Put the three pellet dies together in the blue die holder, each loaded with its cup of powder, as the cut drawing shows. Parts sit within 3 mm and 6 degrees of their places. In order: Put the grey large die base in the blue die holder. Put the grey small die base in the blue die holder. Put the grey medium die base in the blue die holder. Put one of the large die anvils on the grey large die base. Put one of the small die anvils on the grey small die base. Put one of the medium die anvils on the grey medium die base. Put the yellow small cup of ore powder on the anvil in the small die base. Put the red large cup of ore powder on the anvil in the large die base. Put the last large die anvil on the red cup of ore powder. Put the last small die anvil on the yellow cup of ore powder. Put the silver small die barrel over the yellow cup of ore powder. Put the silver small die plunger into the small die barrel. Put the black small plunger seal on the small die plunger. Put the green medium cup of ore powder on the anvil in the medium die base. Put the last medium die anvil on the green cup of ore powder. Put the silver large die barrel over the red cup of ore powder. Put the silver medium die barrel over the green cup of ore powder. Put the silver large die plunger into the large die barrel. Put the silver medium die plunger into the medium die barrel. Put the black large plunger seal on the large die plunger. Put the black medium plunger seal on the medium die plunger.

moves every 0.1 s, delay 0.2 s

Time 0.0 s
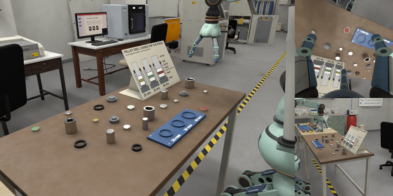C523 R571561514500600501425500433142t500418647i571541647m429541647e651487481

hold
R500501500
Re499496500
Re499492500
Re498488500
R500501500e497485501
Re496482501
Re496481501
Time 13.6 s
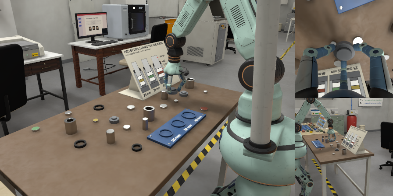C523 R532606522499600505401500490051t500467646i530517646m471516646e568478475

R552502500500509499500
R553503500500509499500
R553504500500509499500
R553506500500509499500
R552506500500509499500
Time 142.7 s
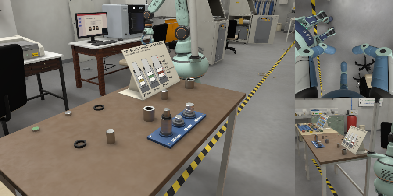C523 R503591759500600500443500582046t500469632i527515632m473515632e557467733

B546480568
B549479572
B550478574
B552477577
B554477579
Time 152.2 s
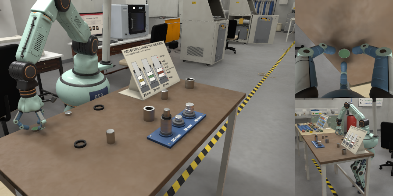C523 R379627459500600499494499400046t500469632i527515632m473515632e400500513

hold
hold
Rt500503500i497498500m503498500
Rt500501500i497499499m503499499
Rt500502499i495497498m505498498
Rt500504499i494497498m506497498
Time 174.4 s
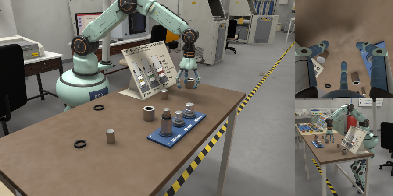C523 R551603529500600500494500400075t500450647i538522647m463522647e478503556

R515503551t500500501
R515503551
R514503550m498501500
R514504550
R514505550
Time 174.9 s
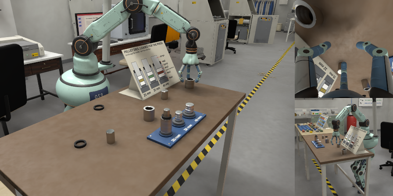C523 R560604559500600500494500400074t500454647i539522647m461523647e482504569

R513505545
R511504539
R509505530
R506506521
R503505511
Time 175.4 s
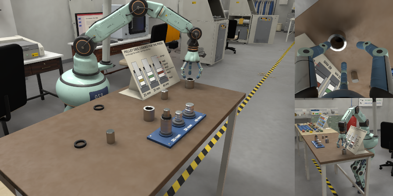C523 R567606582500600500494500400075t500454647i539522647m461523647e487509580

hold
hold
hold
R498509501
R497518502
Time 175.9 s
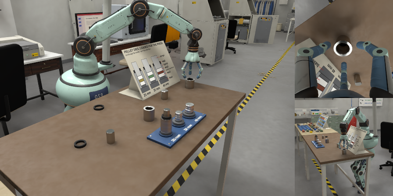C523 R568608588500600500494500400075t500454647i539522647m461523647e489511583

R498517502
R499513501
R499509500
R500505500
hold
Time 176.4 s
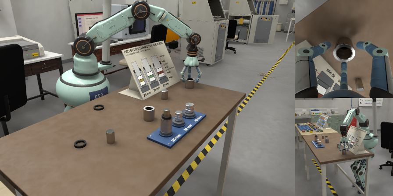C523 R568615589500600500494500400075t500454647i539522647m461523647e490513583

R500500500
Rt500505500i496498500m504497500
Rt500507499i492495499m508495499
Rt500504500i497498500m504498500
Rt500508498i490494498m510495498
Rt500505500i496498500m504498500
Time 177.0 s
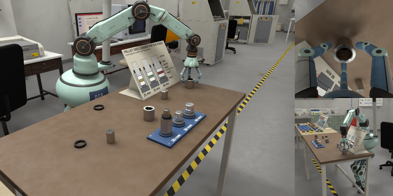C523 R567616589500600500494500400071t500457647i537522647m462522647e490514583

Rt500504500i496498500
Rt500503501i501501501m498501501
Rt500504500i501501500
Ri494497498m505497499
Rt500512496i482490494m518490494
Rt500521492i472484488m528484488
Rt500522491i471483486m528484487
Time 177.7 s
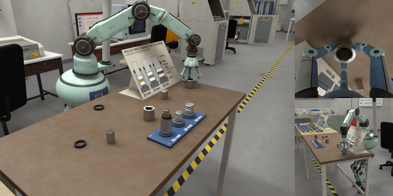C523 R567616589500600500494500400054t500466647i531518646m469518646e490514583

Rt500521492i473485488m526485488
Ri472485487m527485488
R500495500t500523491i470484486m529484486
R500489498i470483485
R498483491m529483485
R496480481
R493478468
R490478458
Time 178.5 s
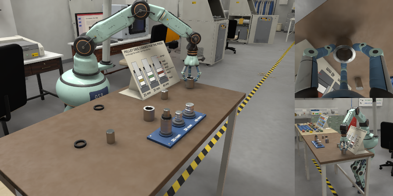C523 R567612587500600500494500400051t500468646i530517646m471517646e489512583

R489480453
R489481451
R489481452
R489483452
R489487450
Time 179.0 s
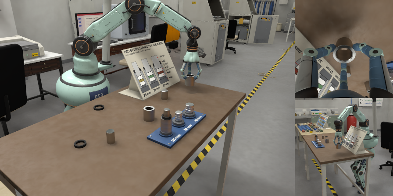C523 R562602564500600501494501400051t500468646i530517646m470516646e483504572

R489491449
R489492449
R489493449
R488493449499500500500
R488493449
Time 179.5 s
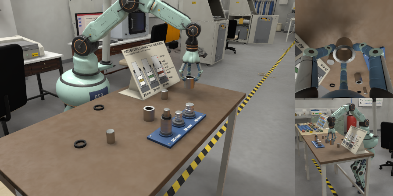C523 R556596537500600501494501400051t500468646i530517646m470516646e478502560

R488493449
R488494449
R489495449
R489495450
R489496454
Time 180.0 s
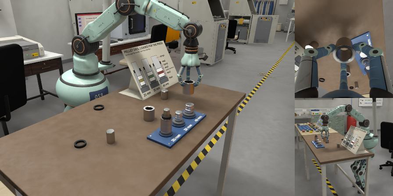C523 R549593508500600500494500400051t500468646i530517646m470516646e476506548

R490497459
R493500469
R495501478
R497500489
Ri471482485m530485485
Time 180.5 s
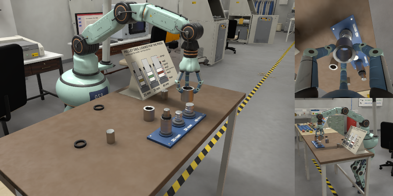C523 R544593485500600500494500400051t500468646i530517646m470516646e475515536

hold
hold
hold
R500498500
R504500503
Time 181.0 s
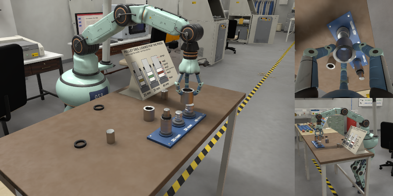C523 R543593482500600500494500400051t500468646i530516646m471517646e475517534

R511503509
R513505511
R509506508
R502507503
R500506500
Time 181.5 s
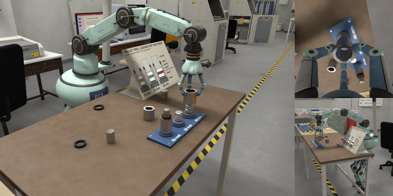C523 R547595485500600500494500400051t500468646i530516646m471517646e478519535

R500507500
R500510500
R499512500
R499512500
R500512500
